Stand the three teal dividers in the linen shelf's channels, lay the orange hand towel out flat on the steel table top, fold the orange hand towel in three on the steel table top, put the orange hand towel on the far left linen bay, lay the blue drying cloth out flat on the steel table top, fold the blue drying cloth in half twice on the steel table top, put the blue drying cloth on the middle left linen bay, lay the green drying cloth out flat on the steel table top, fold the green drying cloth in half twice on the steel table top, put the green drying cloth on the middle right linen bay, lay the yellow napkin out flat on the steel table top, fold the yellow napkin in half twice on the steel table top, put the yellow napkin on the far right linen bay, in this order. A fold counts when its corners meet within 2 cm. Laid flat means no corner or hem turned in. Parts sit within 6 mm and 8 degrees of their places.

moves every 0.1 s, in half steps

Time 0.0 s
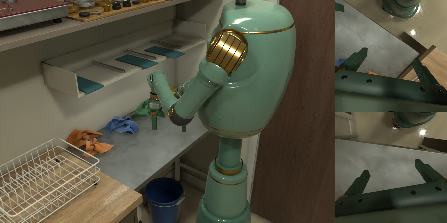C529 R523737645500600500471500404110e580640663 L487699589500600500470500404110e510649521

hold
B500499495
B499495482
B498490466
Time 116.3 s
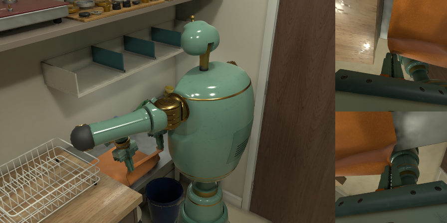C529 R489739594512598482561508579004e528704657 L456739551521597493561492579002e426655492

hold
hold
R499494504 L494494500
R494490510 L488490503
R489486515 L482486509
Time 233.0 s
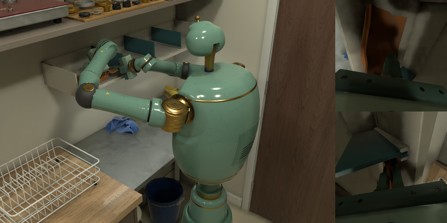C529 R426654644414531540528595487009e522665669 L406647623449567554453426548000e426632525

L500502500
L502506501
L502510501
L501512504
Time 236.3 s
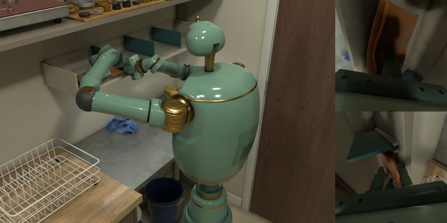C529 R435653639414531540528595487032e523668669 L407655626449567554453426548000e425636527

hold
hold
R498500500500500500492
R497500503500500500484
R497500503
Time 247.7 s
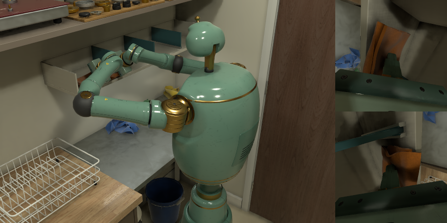C529 R425654639433558547547582466000e510652657 L404655615436558550454419536000e425636518

R512506481 L511502485
R510506481 L508502483
R510506481 L508502483
R510506481 L508502483
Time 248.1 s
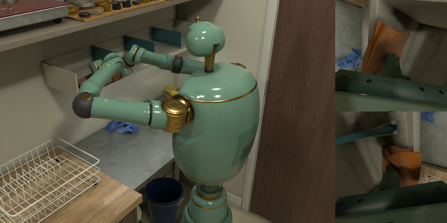C529 R427654635433558547547582466000e510652657 L406655611436558550454419536000e425636515

R510506481 L508502483
R510506481 L506502484
R510506481 L507502486
R507506486 L505502488
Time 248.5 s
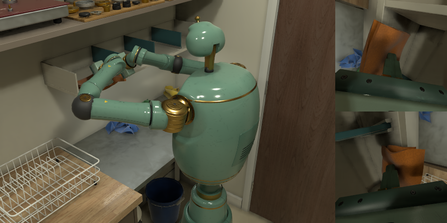C529 R429654632433558547547582466000e509652656 L408655608436558550454419536000e425636512

R503506489 L504502491
hold
R501506496
R501506496
hold
R501504496
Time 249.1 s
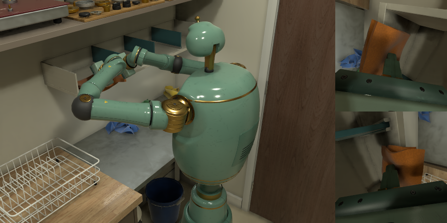C529 R430654632433558547547582467000e509652656 L408655608436558550454419536000e425636511

R501496496
R501486496500498498514
R505472495500498498508
R509466494
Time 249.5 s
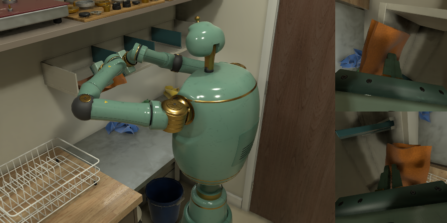C529 R430650631433558546548581467006e509649655 L408655608436558550454419536000e425636511

R513472495500498502505
R519484493504498507510
R529490491507496513500
R538492488508494516505
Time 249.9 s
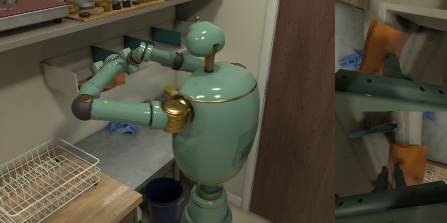C529 R434646629429553546544585470016e511648658 L408655607436558550454419536000e425636511

R545494489510492516500
R546496488510492516506e518516522
R544498487510494516500
R540500486510494516511
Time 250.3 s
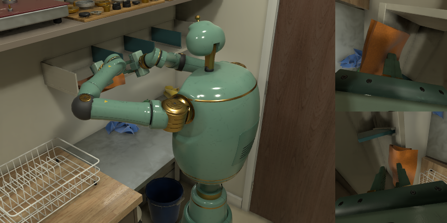C529 R445645626420539545533592480038e514651663 L408655607436558550454419536000e425636511

R538508488511492520500
R536514489512490524511
R531524490514490523500
R523530492514490521509
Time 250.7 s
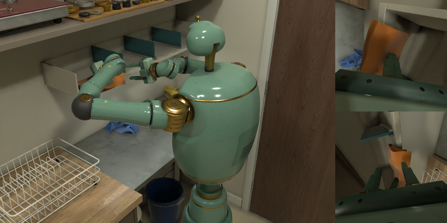C529 R452649624411520542518598491058e519657668 L408655607436558550454419536000e425636511

R510532498510492514500
R499532502504496507504
R492528502
R490520502
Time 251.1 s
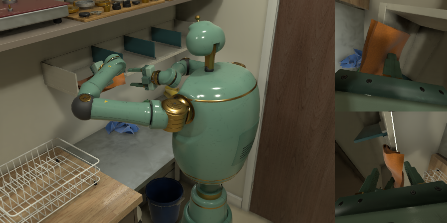C529 R452656624409514540512599494062e522660671 L408655607436558550454419536000e425636511

R494510501
hold
hold
R498504499500506502505
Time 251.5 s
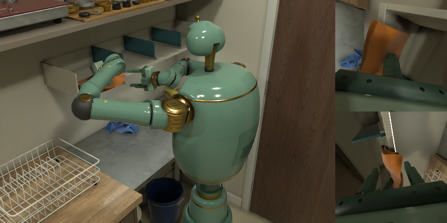C529 R452656625410514540512599494062e523660671 L408655607436558550454419536000e425636511

R493508498503510503500
R486512495503516505500
R482512494503520505503
R483510496503518505500
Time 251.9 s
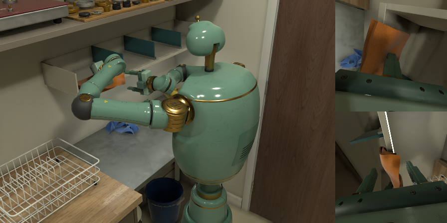C529 R448659624415510552508600495070e518666664 L408655607436558550454419536000e425636511

R482506503503514505500
R482504509
R478502512500502502500e495476505
R473500515e498466509
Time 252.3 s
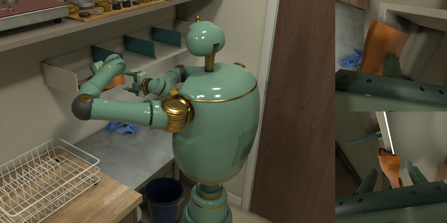C529 R444660626417507556506600496070e516666662 L408655607436558550454419536000e425636511

R469502516e498466509
R471500518
R474500519
R477498516
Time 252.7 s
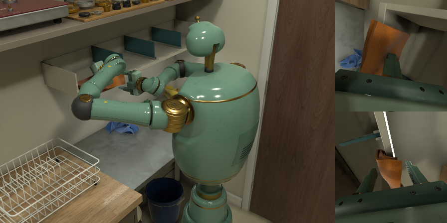C529 R437660630417507556505600496070e515660663 L408655607436558550454419536000e425636511

R485498512
R491498506
hold
hold
hold
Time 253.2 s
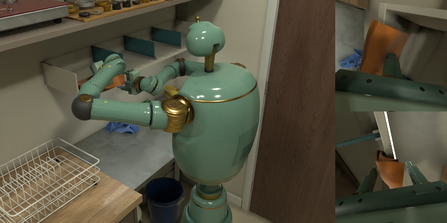C529 R436660631417507556506600496070e516658664 L408655607436558550454419536000e425636511

hold
R502498500500500500486
R502496500500500500472
R502494500
R501494498500500500490
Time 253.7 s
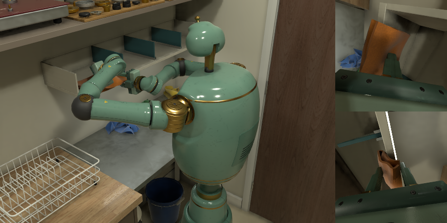C529 R436659631417507556506600496042e516658664 L408655607436558550454419536000e425636511

R500494498500500500490
R500496500500500500490
R500496500500500500490
R500494500500500500490
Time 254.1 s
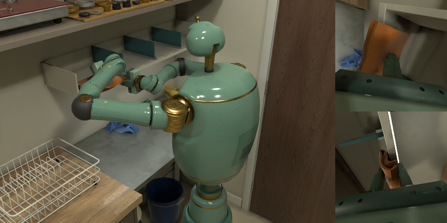C529 R436658631417507556506600496032e516658664 L408655607436558550454419536000e425636511

R500494500
R500496500500500500490
R500496500500500500490
R500500500500500500492
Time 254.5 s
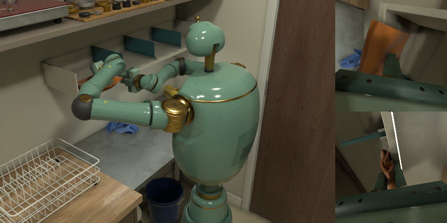C529 R436657631417507556505600496017e516657664 L408655607436558550454419536000e425636511

R502500500500500500492
R502500500500500498493
R500500498500500498493
R500500498500500500493
